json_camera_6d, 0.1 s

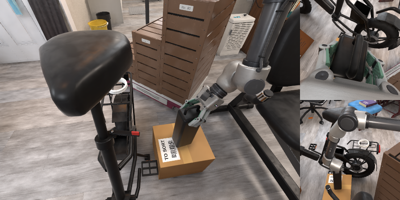R 176 71 602, -56 67 48, -28 -71 65, 74. Camera 1010, -1 -67 -74
{"arm": {"position": [0.176, 0.071, 0.602], "rotation": [-0.778, -0.230, -0.585, -0.281, -0.706, 0.650], "gripper": 0.074}}

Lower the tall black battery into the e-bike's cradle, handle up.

{"arm": {"position": [0.179, 0.062, 0.593], "rotation": [-0.727, -0.147, -0.671, -0.429, -0.666, 0.610], "gripper": 0.064}}
